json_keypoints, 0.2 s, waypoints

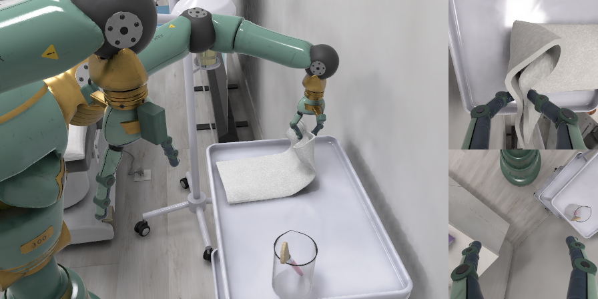R 358 11 1224, 0 0 -100, 0 100 0, 83, tips 0 -50 96, 0 49 97. L 262 532 948, -7 -7 -100, -71 -70 10, 6, tips 0 9 96, 0 -8 95. Camera 652 -213 1535, -51 62 -60, 78 63 -1
{"right": {"points": [358.2, 11.7, 1343.8, 358.1, -40.2, 1223.9, 358.0, 63.0, 1223.7], "thumb": [0.0, -49.5, 96.4], "index": [0.0, 49.0, 96.9]}, "left": {"points": [270.5, 540.1, 1067.5, 252.8, 522.8, 949.3, 271.3, 541.1, 946.8], "thumb": [0.0, 8.9, 95.7], "index": [0.0, -8.1, 95.2]}}

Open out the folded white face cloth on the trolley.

{"right": {"points": [357.9, 11.4, 1343.9, 357.7, -40.5, 1224.0, 357.6, 62.7, 1223.7]}, "left": {"points": [301.5, 564.5, 1017.5, 286.2, 549.9, 899.0, 300.3, 564.0, 897.1], "thumb": [0.0, 3.4, 93.4], "index": [0.0, -1.5, 93.1]}}
